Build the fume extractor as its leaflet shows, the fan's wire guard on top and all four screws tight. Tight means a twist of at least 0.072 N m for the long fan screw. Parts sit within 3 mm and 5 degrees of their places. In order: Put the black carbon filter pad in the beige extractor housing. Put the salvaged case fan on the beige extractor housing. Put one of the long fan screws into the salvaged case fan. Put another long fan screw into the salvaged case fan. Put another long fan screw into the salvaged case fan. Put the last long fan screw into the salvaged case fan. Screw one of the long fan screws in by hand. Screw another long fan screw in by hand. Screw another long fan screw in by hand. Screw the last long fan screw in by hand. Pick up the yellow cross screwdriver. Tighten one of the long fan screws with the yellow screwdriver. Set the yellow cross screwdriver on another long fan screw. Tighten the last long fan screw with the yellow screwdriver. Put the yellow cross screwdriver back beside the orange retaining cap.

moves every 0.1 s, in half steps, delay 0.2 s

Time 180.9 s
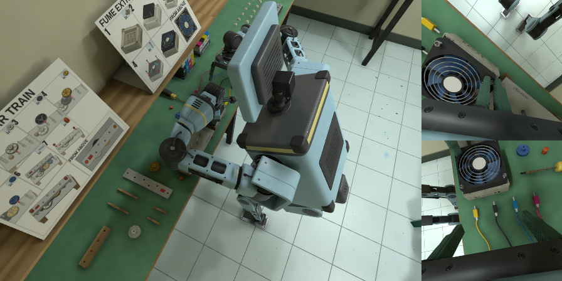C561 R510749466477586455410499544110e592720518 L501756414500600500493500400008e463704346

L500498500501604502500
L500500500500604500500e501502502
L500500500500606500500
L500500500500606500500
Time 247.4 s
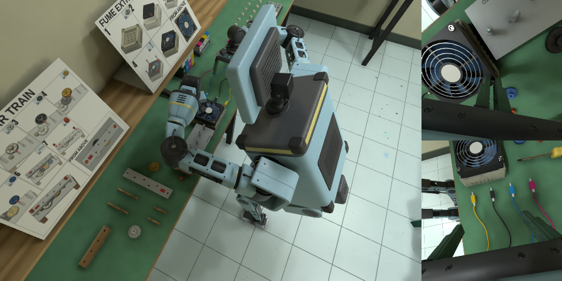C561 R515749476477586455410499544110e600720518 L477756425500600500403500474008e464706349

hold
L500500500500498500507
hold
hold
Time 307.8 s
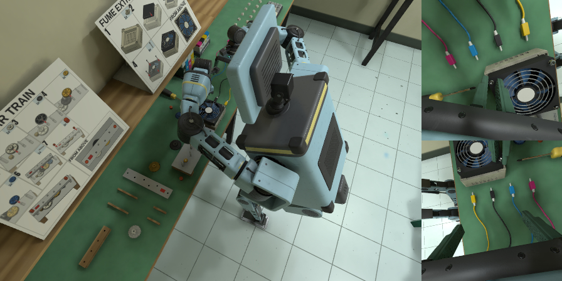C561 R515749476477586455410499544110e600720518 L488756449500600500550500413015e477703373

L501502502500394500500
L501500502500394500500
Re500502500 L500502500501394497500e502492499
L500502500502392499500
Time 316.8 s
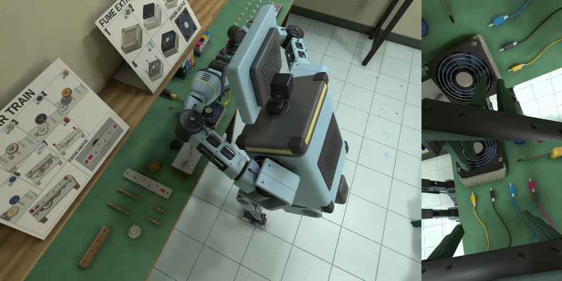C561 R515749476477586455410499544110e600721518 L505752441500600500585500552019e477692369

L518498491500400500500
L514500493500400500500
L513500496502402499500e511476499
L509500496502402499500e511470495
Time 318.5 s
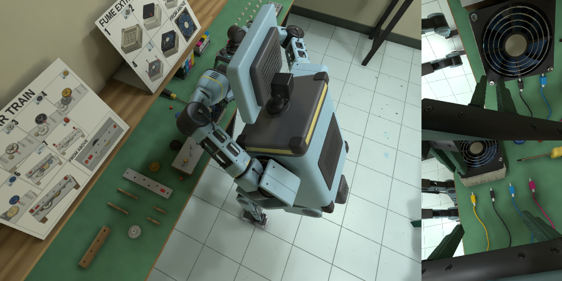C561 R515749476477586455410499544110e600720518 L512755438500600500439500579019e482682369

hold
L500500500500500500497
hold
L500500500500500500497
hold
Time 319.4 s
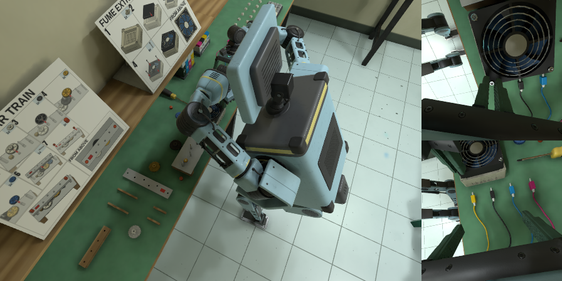C561 R515749476477586455410499544110e600720518 L512756438500600500439500579011e482682369

hold
hold
L500500500500512500500
L500500500500532500500
L500500500500560500500e494508496
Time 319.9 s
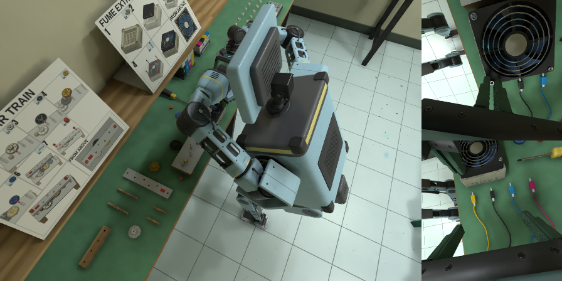C561 R515749476477586455410499544110e600720518 L512756438500600500439500579008e482682369

L500500500500586500500
L500500500500600500500
L500500500500604500500e488524499
L500500500501606502500
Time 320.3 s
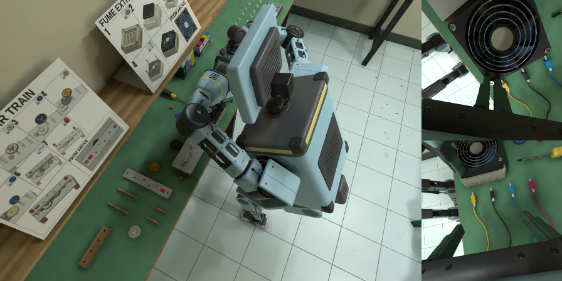C561 R515749476477586455410499544110e600720518 L512756438500600500476500597008e480685369

L500500500500608500500
L500500500500608500500e494518501
L500500500500606500500
L500500500500606500500
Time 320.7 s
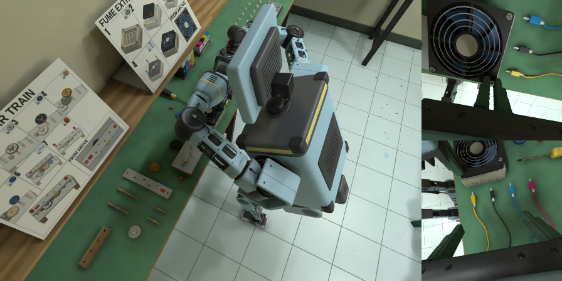C561 R515749476477586455410499544110e600720518 L512756438500600500552500586008e478691369

L500500500500606500500e497516504
L500500500500606500500
L501500502501606502500
L501500502500606500500e496516502
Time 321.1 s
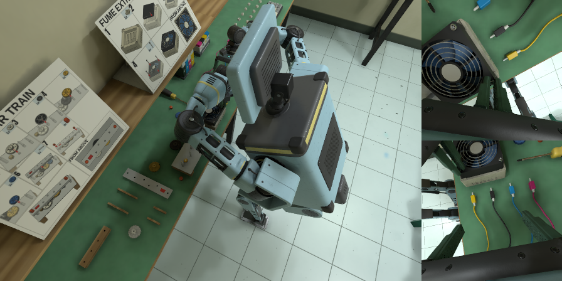C561 R515749476477586455410499544110e600721518 L512756438500600500594500533008e477694369

L501500502500606500500
L500500500500606500500
L502500499501608502500e498510501
L502500499501608502500
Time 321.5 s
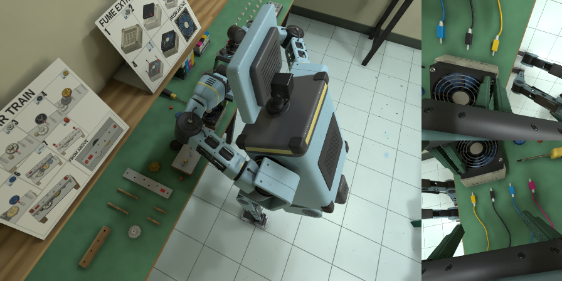C561 R514748476477586455410499544110e600720518 L512756438500600500590500457008e476698369

L502500499498606501500
L502500499498606501500e499514503
L502500499500606500500
L502500499500606500500e497510499
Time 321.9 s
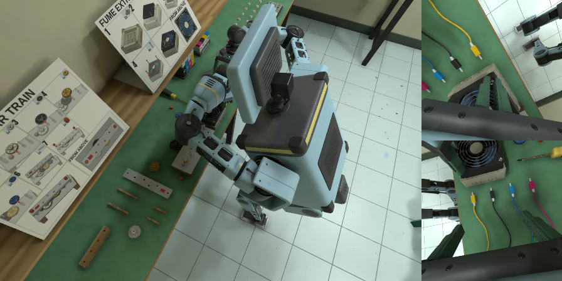C561 R515749476477586455410499544110e600720518 L512756438500600501533501405008e475701370

L500500500500606500500
L500500500500608500500e500508500
Re502494499 L500500500500608500500
L500500500500606500500
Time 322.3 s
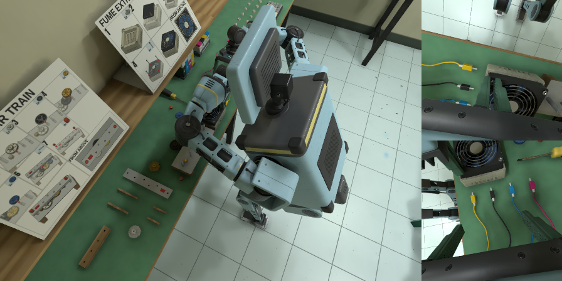C561 R515749476477586455410499544110e600721518 L512756438499600501456500410008e475703370

L502500499498606501500e498510501
Re500498500 L500498500500594500500
L500498500500574500500
L500498500500548500500
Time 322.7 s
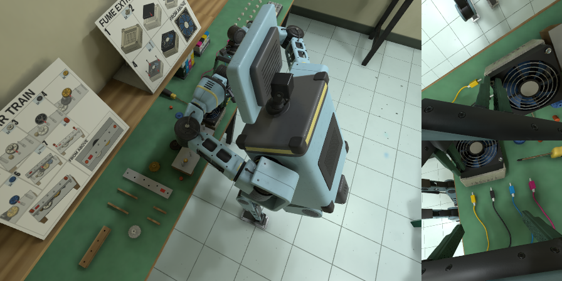C561 R514749477477586455410499544110e600721518 L512756438500600501403500477008e475706370

hold
L500498500500504500500
hold
hold
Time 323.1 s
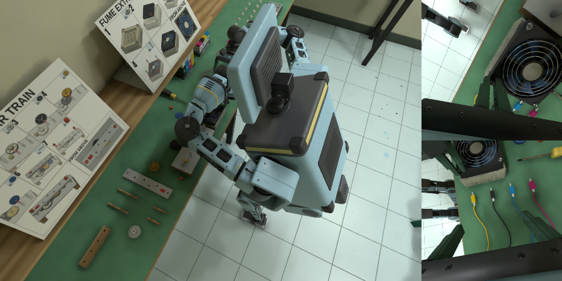C561 R515749476477586455410499544110e600720518 L512756438500600500401500515008e475706370

hold
hold
L500496500
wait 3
L500498500500500500507
hold
L500498500
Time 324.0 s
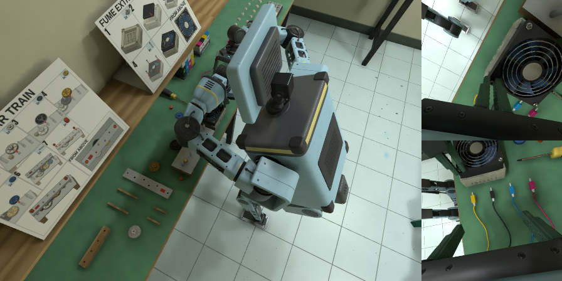C561 R514749476477586455410499544110e600720518 L512756438500600500401500515008e475706370

hold
L500500500500488500500
L500500500500468500500
L500500500500440500500
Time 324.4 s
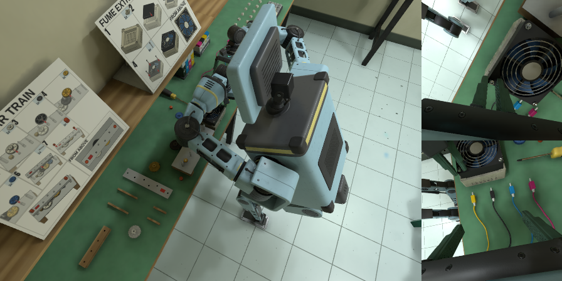C561 R515749476477586455410499544110e600720518 L512755438500600500401500514015e475705370

L500500500500414500500
L500500500500400500500e502488499
Re500502500 L500502500500396500500
L500502500500394500500e502486499
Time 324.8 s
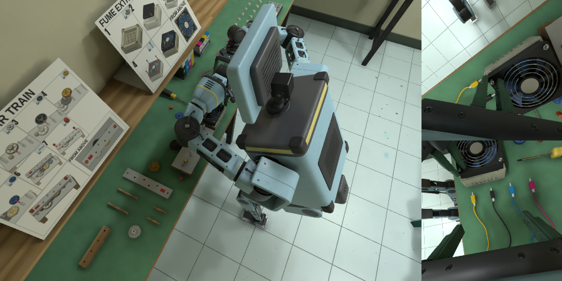C561 R515749476477586455410499544110e600720518 L512755438500600500406500465015e475705370

L500502500500392500500
L501498502500392500500
L500502500500394500500e499490498
L500500500500394500500
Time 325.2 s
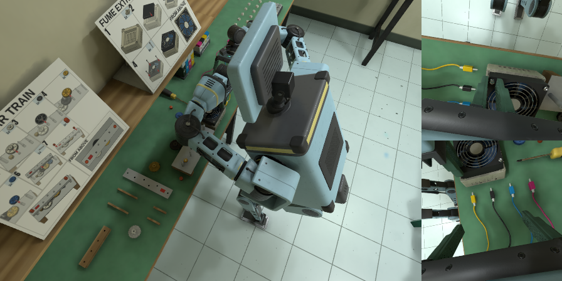C561 R515749476477586455410499544110e600719518 L512755438499600500459500409015e475702370

L500498500500394500500
L500496500502394499500e500486496
L500500500502394499500
L500502500500394500500e504482500
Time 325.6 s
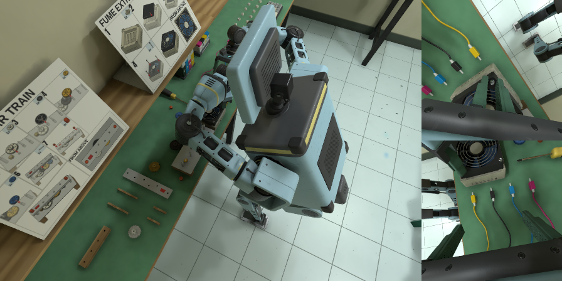C561 R515749476477586455410499544110e600721518 L512755438500600500535500406015e476701370

L500502500499394498500
L500500500499392498500
L500498500500392500500e504482498
L500500500500394500500
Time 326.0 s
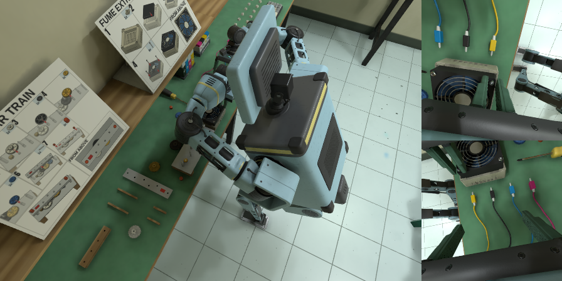C561 R515749476477586455410499544110e600721518 L512755438500600500591500459015e476698370

L500500500500394500500e505478497
L500502500500394500500
L500500500500394500500
L500498500502394499500e506478499
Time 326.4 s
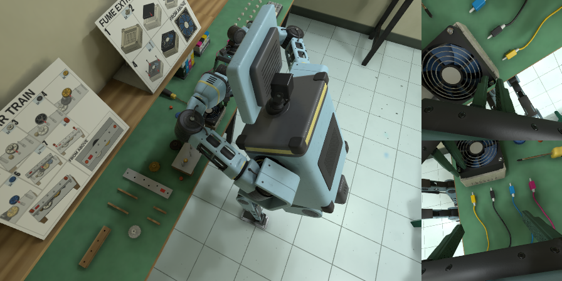C561 R515749476477586455410499544110e600721518 L512756438500600500596500527015e477694369

L500500500502394499500
L500500500502394499500
L500502500500394500500e509480500
L500498500500394500500
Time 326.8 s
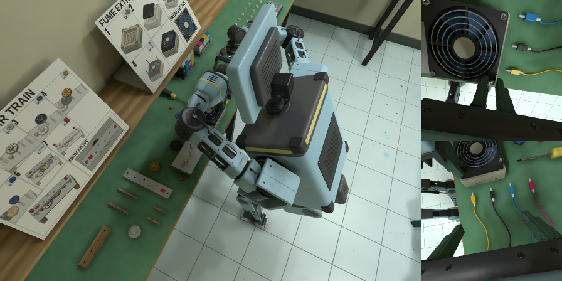C561 R515749476477586455410499544110e600720518 L512755438500600501540500591015e478689369

L500498500500394500500e513470498
L500500500501404497500
L500500500500426500500
L500500500500454500500
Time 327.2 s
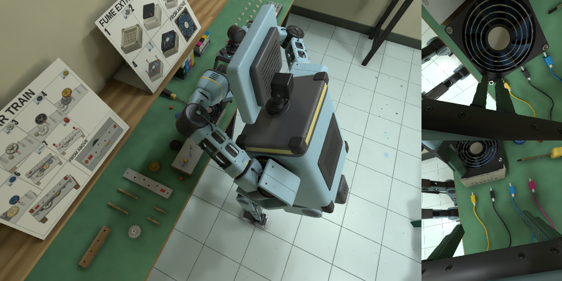C561 R515749476477586455410499544110e600721518 L512755438499600500473500596015e481685369

L500500500500480500500
L499500498
hold
L500500500500500500500
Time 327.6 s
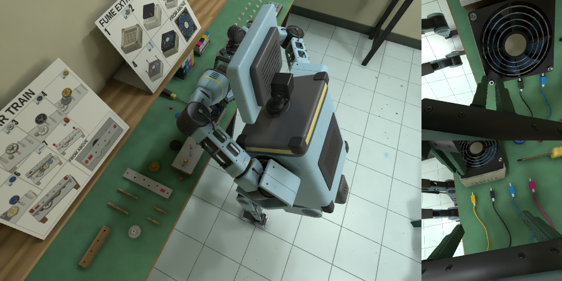C561 R515749476477586455410499544110e600721518 L512755438500600500439500579015e482682369

hold
L500500500500500500497
hold
L500500500500500500497
hold
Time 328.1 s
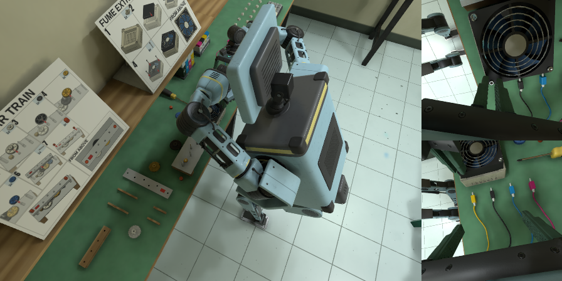C561 R515749476477586455410499544110e600721518 L512755438500600500439500579013e482682369

L500500500500500500497
hold
hold
hold
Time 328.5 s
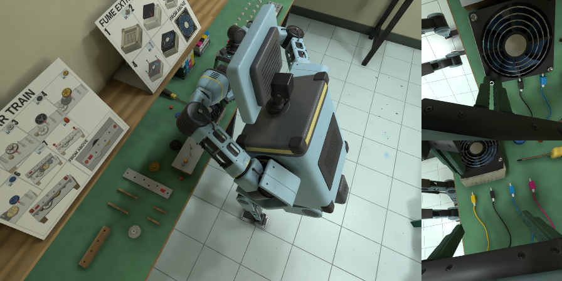C561 R515749476477586455410499544110e600721518 L512755438500600500439500579008e482682369

L500500500500512500500
L500500500500532500500
L500500500500560500500e494514501
L500500500500586500500
L500500500500600500500e489518496
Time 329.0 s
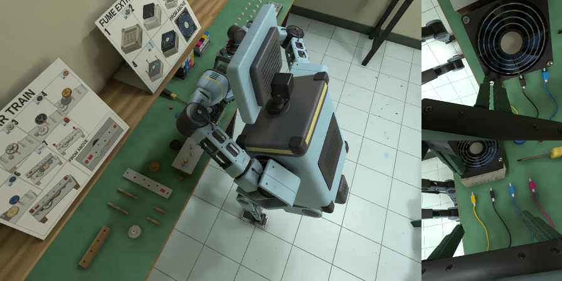C561 R515749476477586455410499544110e600721518 L512755438500600500453500588008e481683369

L500500500500606500500
L500500500500606500500
L500500500500606500500e491522500
L500500500500606500500
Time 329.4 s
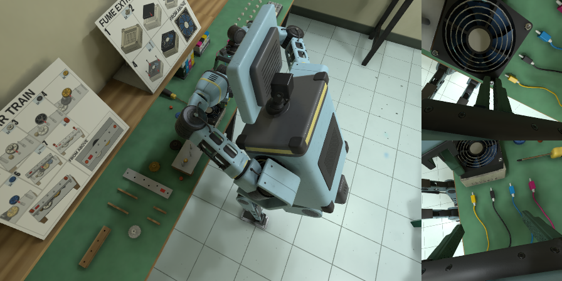C561 R515749476477586455410499544110e600721518 L512755438500600500525500597008e479688369

L500500500500606500500
L500500500500606500500e495520503
L500500500498608501500
L500500500499606503500e496516500
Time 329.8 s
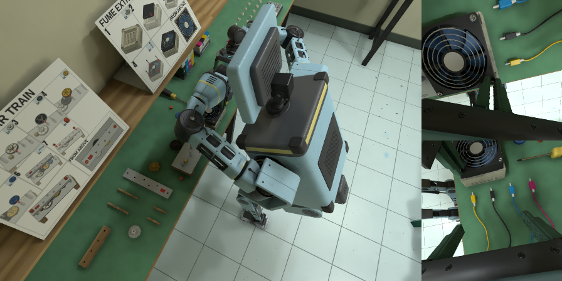C561 R515749476477586455410499544110e600721518 L512755438500600501586500551008e477693369

L500500500500606500500
L500500500500606500500e498510501
L500500500500606500500
L500500500500606500500
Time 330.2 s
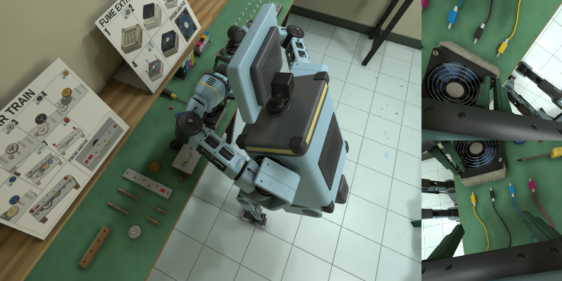C561 R515749476477586455410499544110e600720518 L512755438500600500597500475008e476697369

L500500500500608500500e499510503
L500500500500606500500
L500500500501606502500
L500500500501606502500
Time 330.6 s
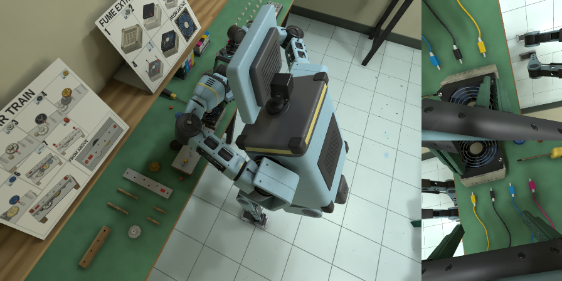C561 R515749476477586455410499544110e600721518 L512755438500600500559500419008e476699370

L500500500500606500500e498510501
Re500496500 L500500500500606500500
L500500500500606500500
L500500500500608500500
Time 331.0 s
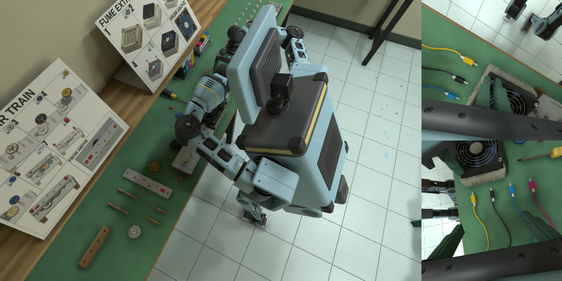C561 R515749476478586455410499544110e600721518 L512755438500600500475500403008e475702370

L500500500500608500500
L500498500501606502500e502502504
L500498500501606502500
L500498500500594500500
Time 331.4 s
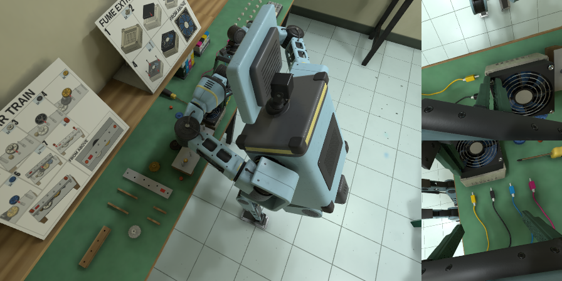C561 R515749476477586455410499544110e600720518 L512756438500600500413500450008e475705370

L500498500500574500500
L501498502500548500500
hold
L500498500500504500500
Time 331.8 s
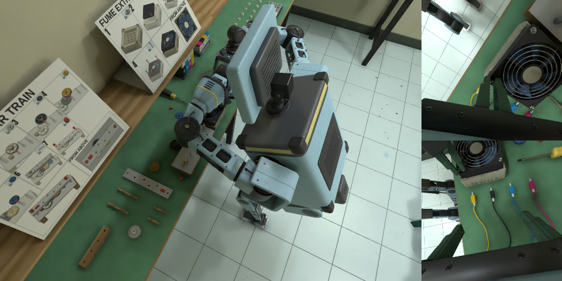C561 R515749476477586455410499544110e600720518 L512756438500600501401500510008e475706370

L500498500
hold
L500498500500500500507
hold
hold
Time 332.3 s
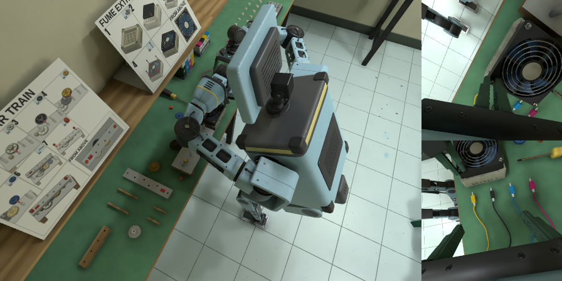C561 R515749476477586455410499544110e600720518 L512756438500600500401500515008e475707370

hold
L500500500500488500500
L500500500500466500500e500494500
L500502500500440500500
L500500500500416500500e502488499
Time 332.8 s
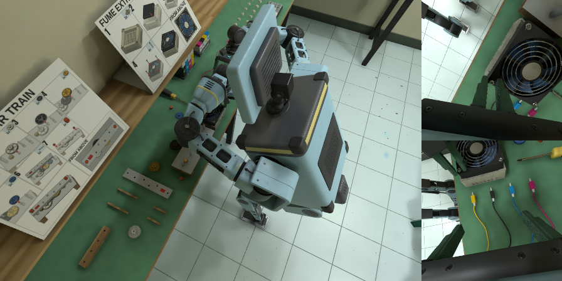C561 R515749476477586455410499544110e600720518 L512755438500600500401500512015e475707370

L500498500500400500500
L500502500500394500500
L499506498500394500500e499494498
L500500500502394499500
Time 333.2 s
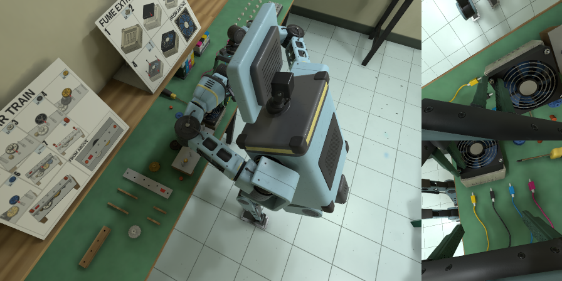C561 R514748476477586455410499544110e600719518 L512755438499600501406500465015e475704370

L500498500502392499500e502484499
Re500502500 L500498500500392500500
L500500500500394500500
L502502499499394498500e500490500
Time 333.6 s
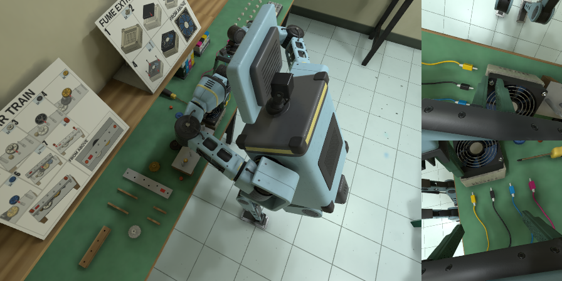C561 R515749476477586455410499544110e600720518 L512755438500600501468501405015e475703370

L500496500502394499500
Re500502500 L500500500500394500500e502484499
L500502500499394498500
L500500500500394500500e504482500
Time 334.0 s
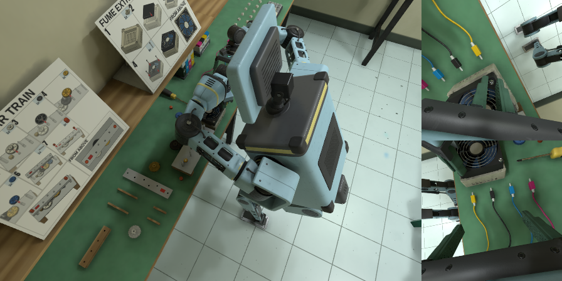C561 R514749476477586455410499544110e600720518 L512755438500600500536501407015e476700370

L500498500500394500500
L500498500500394500500
L500500500502394499500e504482498
L500502500502394499500
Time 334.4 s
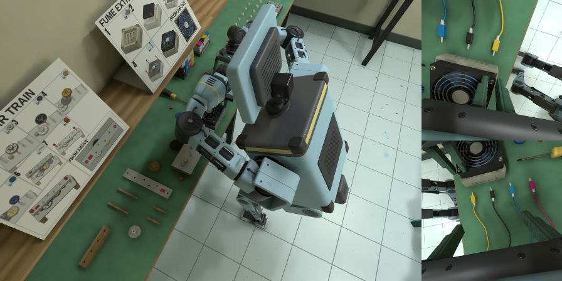C561 R515749476477586455410499544110e600721518 L512755438499600500595501468015e476697370

L500500500499392498500
L500500500499392498500e506480499
L500500500500394500500
L500500500500394500500
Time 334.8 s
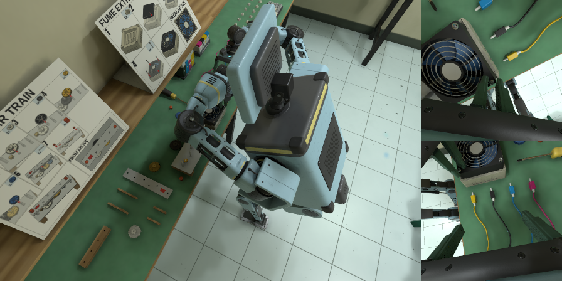C561 R515749476477586455410499544110e600721518 L512755438500600501593500536015e477694369

L500500500502394499500e505480497
L500498500502394499500
L500498500500394500500
L500500500500394500500e512476501
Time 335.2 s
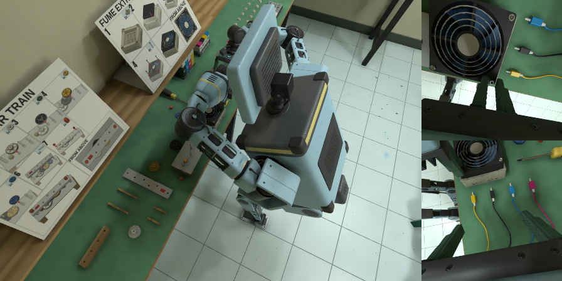C561 R515749476477586455410499544110e600721518 L512755438500600500531500595015e478689369

L500502500500406500500
L500500500500426500500
L500500500500452500500
Le504490498
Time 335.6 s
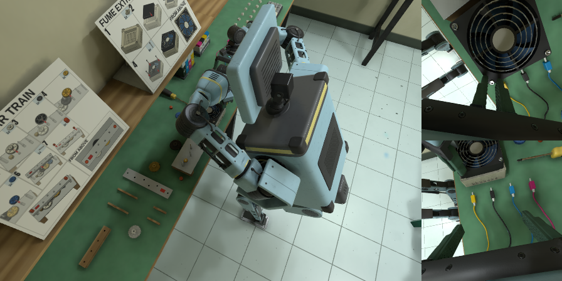C561 R515749476477586455410499544110e600721518 L512755438499600500458499591015e481684369

L500500500500496500500
hold
hold
hold
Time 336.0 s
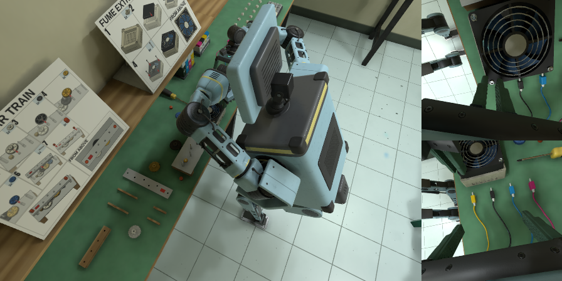C561 R515749476477586455410499544110e600721518 L512755438499600500439499579015e482683369

hold
L500502500
hold
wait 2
L500500500500500500497
